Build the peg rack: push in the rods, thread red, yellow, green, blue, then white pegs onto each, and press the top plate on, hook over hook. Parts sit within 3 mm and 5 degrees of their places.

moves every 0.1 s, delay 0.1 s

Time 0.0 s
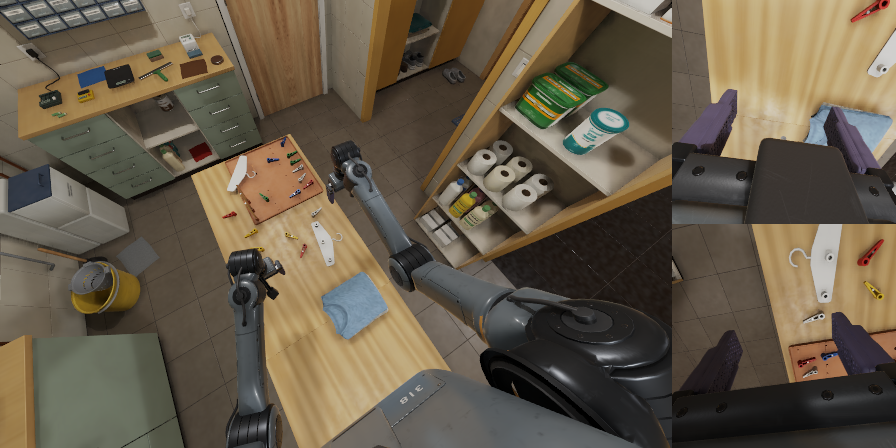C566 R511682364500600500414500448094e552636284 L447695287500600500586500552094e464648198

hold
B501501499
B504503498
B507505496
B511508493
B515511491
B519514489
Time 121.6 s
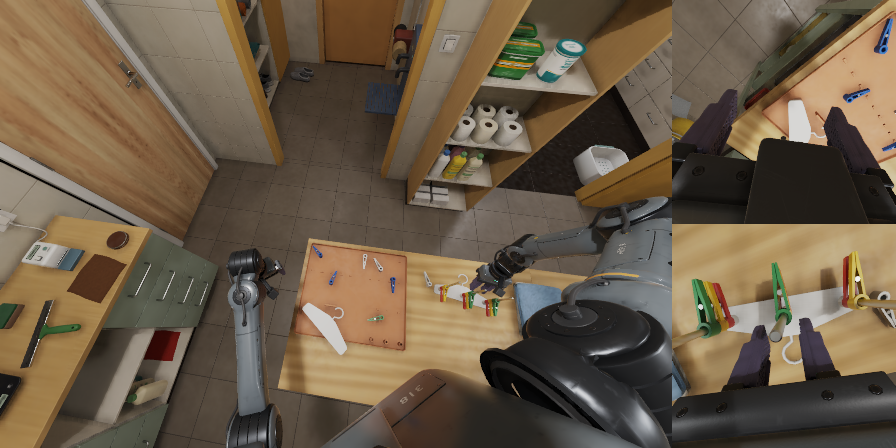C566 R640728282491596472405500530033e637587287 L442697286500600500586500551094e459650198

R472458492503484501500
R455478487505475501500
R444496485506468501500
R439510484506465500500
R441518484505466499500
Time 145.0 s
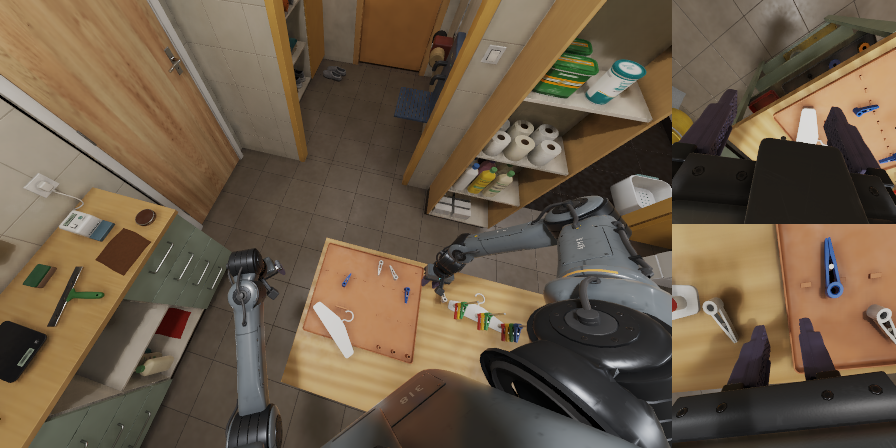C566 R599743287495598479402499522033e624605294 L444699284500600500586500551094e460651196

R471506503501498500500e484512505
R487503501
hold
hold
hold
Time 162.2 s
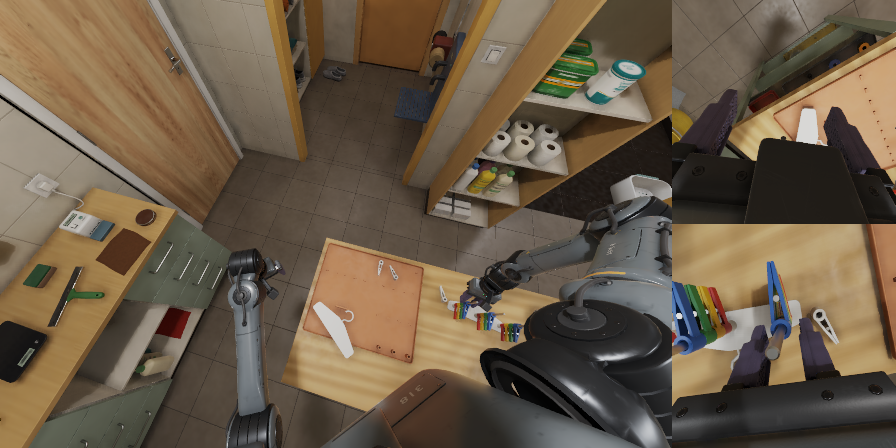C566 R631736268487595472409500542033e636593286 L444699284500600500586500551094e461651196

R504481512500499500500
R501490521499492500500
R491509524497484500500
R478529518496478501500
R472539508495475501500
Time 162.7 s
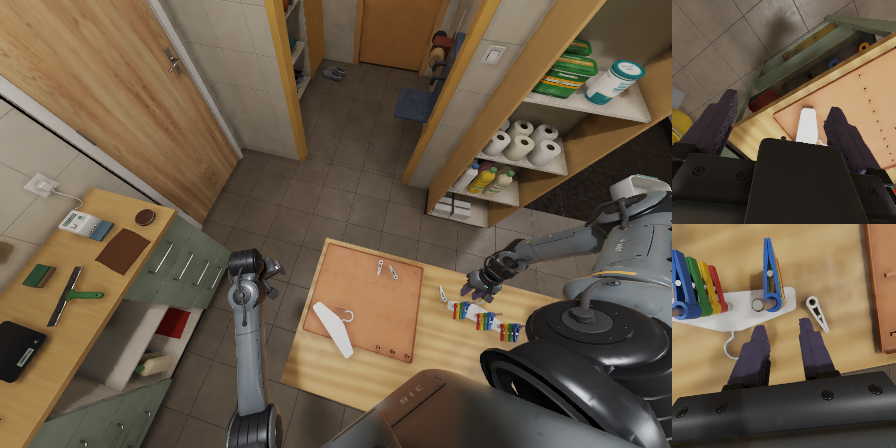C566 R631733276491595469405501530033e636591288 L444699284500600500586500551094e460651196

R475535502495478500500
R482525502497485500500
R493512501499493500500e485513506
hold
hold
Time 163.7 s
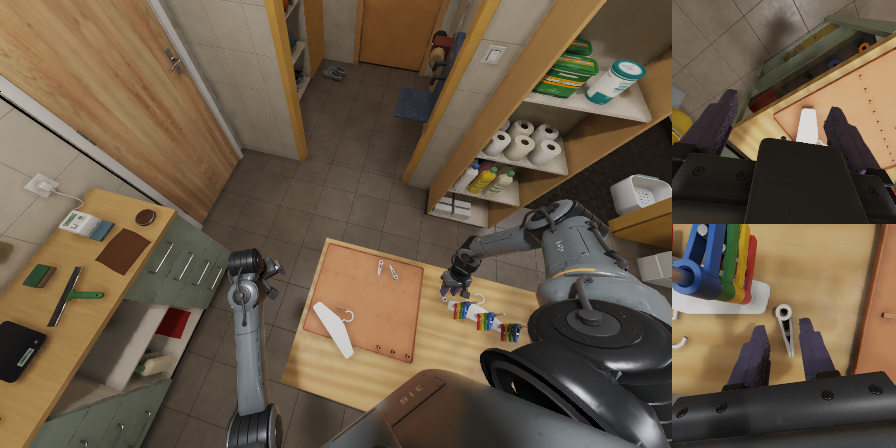C566 R620750278501592462400500498033e620610294 L444698284500600500586500551094e461651196

R499519494
R500515494
R500511495
R500506497
hold
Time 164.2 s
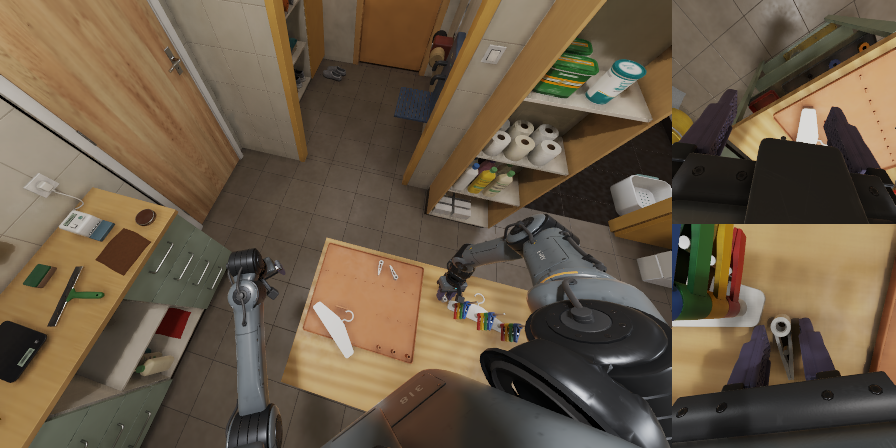C566 R619759275501592461400500498033e615619290 L444698284500600500586500551094e461651196

hold
hold
R500500500500500500476
hold
hold
hold
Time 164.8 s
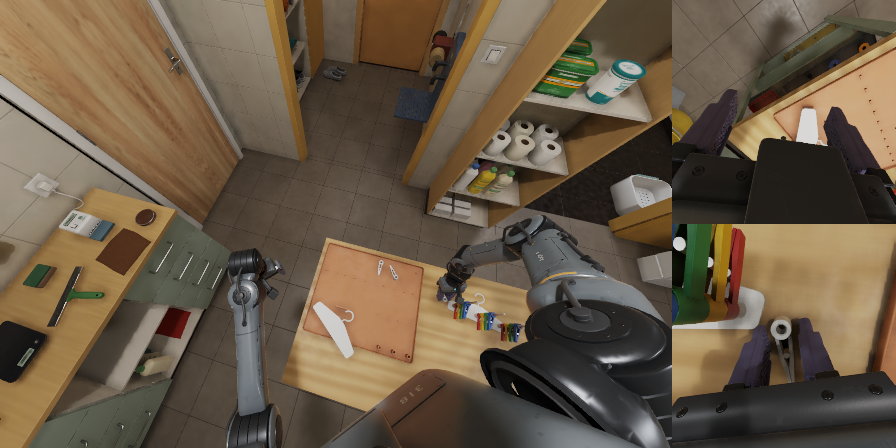C566 R619760274501592461400500498024e615620290 L444698284500600500586500551094e461651196

hold
hold
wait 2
R500487501
R500472501
R502456501
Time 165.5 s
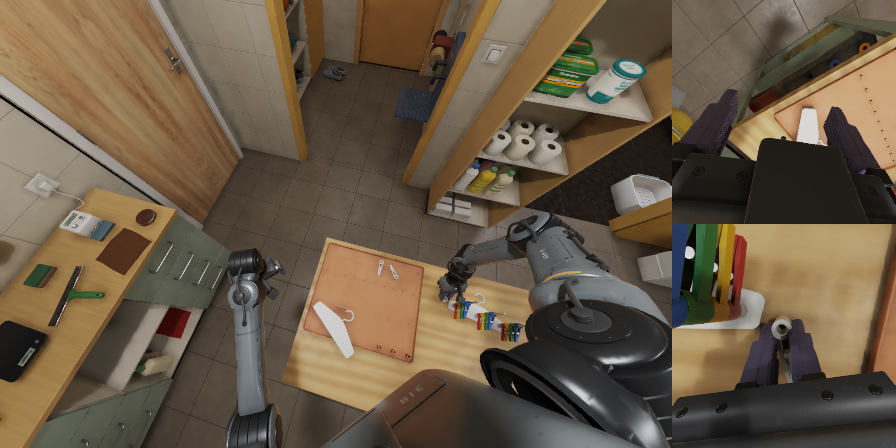C566 R619756275501592462400500498018e616618291 L444698284500600500586500551094e461651196

R500446500e530449507
R500440500
R500439499
R502439498500498501500
R504441497501493503500
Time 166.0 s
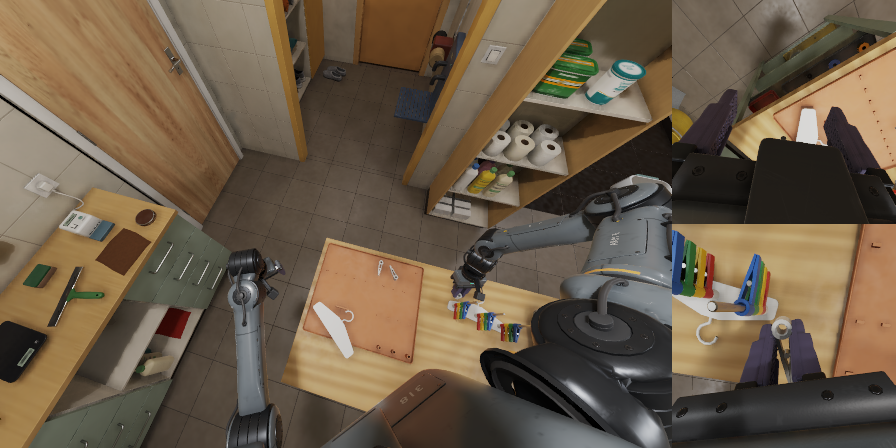C566 R620725275501593462400500497018e633590291 L444699284500600500586500551094e461651196

R508453495503482506500
R513468491505472509500
R515484490507467510500
R516496491507466509500
R515501491507465508500
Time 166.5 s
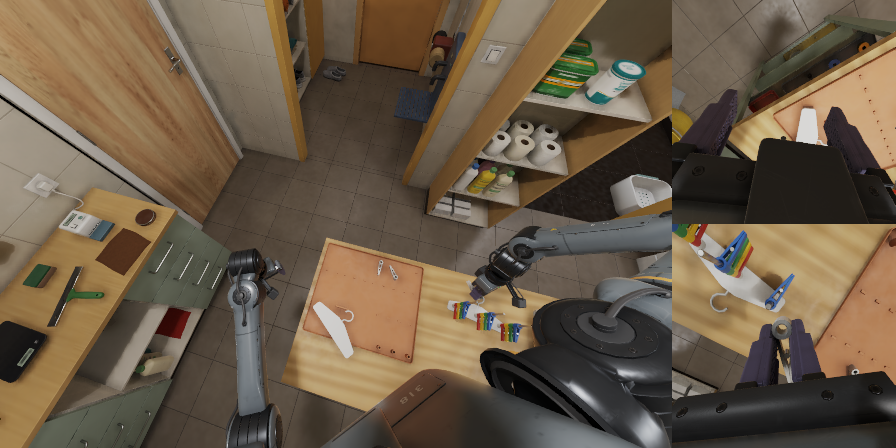C566 R626706271503596472412489454018e645569279 L444699284500600500586500551094e461651196

R516501491508465507500
R517500491508465505500e504491491
R516500491507464504500e504492491
R515500491507464503500
R516500491506464502500
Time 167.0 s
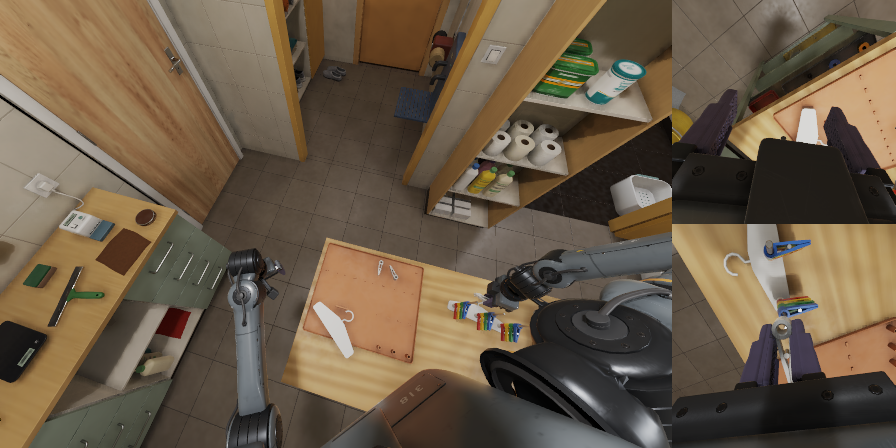C566 R634707266506599489463492408018e647564274 L444699284500600500586500551094e461651196

R516500491506464500500
R516500491506464499500
R515500490506464498500
R515500491506464498500e496508509 Le500500501
R516500491506464496500e496511509
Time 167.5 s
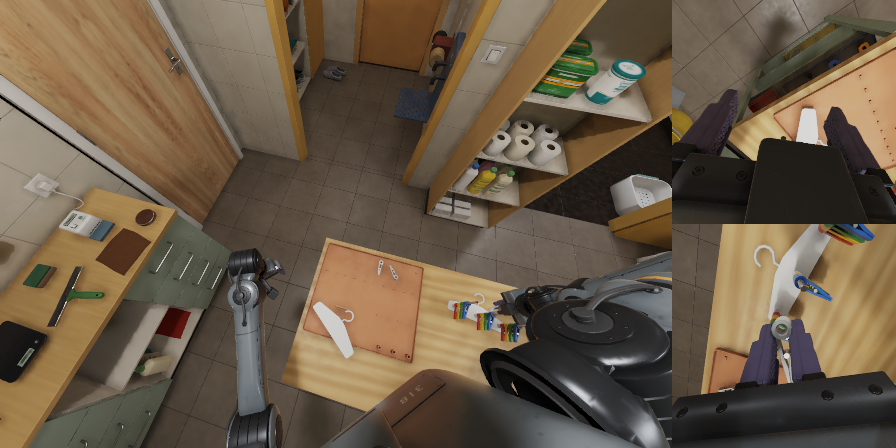C566 R643707261509599505530502405018e647563275 L444699284500600500586500551094e461651196

R517500491505464494500e497516507
R518500490505464493500e497520506
R522502486505465493500
R532508478504472494500
R539512473503480495500e499542492
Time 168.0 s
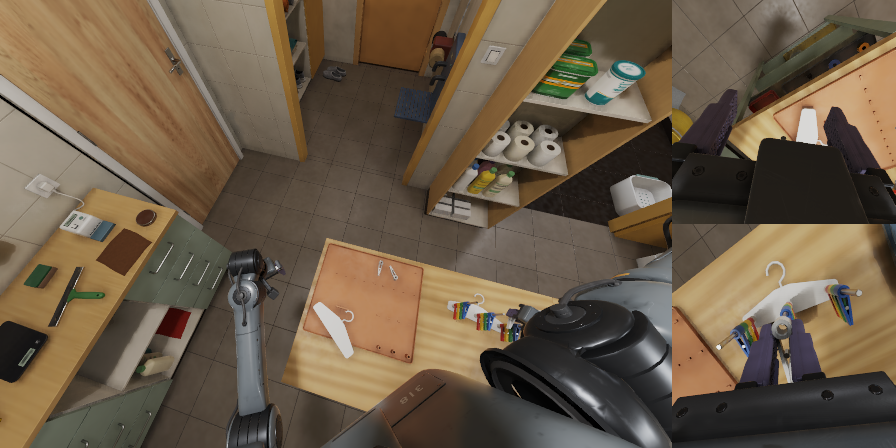C566 R654708254511597521583502444018e645574278 L444699284500600500586500551094e461651196

R534511476502488497500e501534487
R524508481e502521487
R512504492e501511492
R504502498500500499500
hold
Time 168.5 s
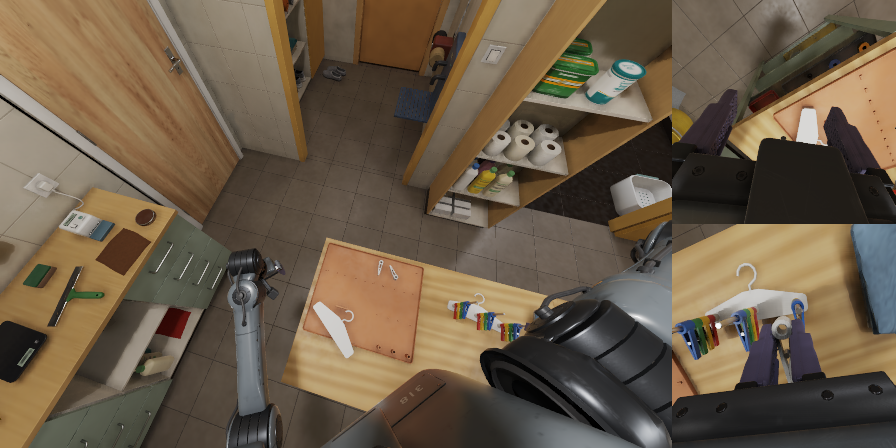C566 R667712245511596525590501457018e645588273 L444699284500600500586500551094e461651196

hold
hold
R510501501500499500500
R518503501501498500500
R514504500
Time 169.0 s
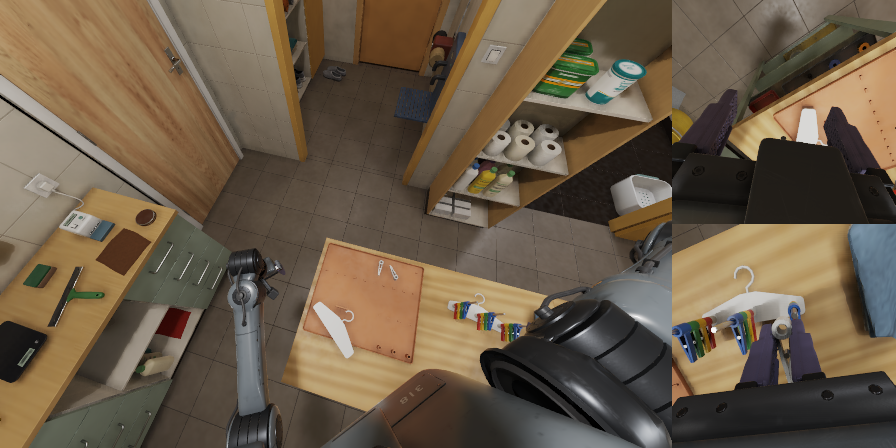C566 R670712245512596525591500458018e645589273 L444699284500600500586500551094e461651196

R504505500
R500507501
R500511500
R500519500
R499529500
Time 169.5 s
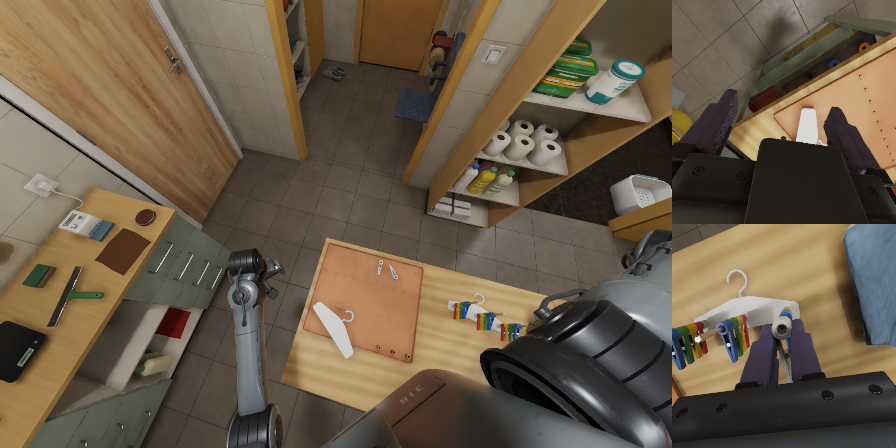C566 R673717245512596526591500459018e645592271 L444699284500600500586500551094e461651196

R499529500
R500526500500500499500
R500515500
hold
R500500500
